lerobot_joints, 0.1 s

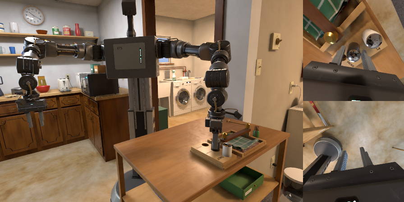R joints 97 39 -123 83 -63 9 -75, 569 -373 1005, 0 0 -100, 50 -86 0, 38. L joints 81 50 -111 72 -61 3 11, 531 488 920, 0 0 -100, 97 -22 0, 48. Torso joints 883. Base. Camera 1255 338 1273, -96 -17 -21, -17 99 -4
{"right_j1.pos": 97.4, "right_j2.pos": 38.7, "right_j3.pos": -122.8, "right_j4.pos": 83.2, "right_j5.pos": -62.5, "right_j6.pos": 9.1, "right_j7.pos": -75.2, "right_grip.pos": 34, "left_j1.pos": 80.9, "left_j2.pos": 50.4, "left_j3.pos": -111.3, "left_j4.pos": 72.3, "left_j5.pos": -61.4, "left_j6.pos": 2.9, "left_j7.pos": 10.7, "left_grip.pos": 43, "t1.pos": 882.6, "forward.pos": 0.0, "left.pos": 0.0, "turn_left.pos": 0.0}

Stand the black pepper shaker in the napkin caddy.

{"right_j1.pos": 97.4, "right_j2.pos": 38.7, "right_j3.pos": -122.8, "right_j4.pos": 83.1, "right_j5.pos": -62.5, "right_j6.pos": 9.1, "right_j7.pos": -75.2, "right_grip.pos": 34, "left_j1.pos": 81.4, "left_j2.pos": 50.5, "left_j3.pos": -111.2, "left_j4.pos": 72.7, "left_j5.pos": -61.8, "left_j6.pos": 2.8, "left_j7.pos": 10.9, "left_grip.pos": 45, "t1.pos": 882.7, "forward.pos": 0.0, "left.pos": 0.0, "turn_left.pos": 0.0}
